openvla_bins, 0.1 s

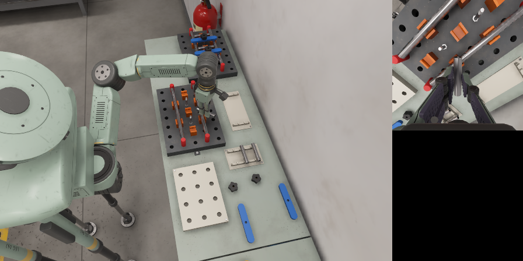R 40 -83 1118, 1 55 83, 48 -73 48, 15. Base. Camera 1006, 0 -55 -84

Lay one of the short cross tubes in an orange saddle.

117 114 136 128 116 110 0 128 128 128
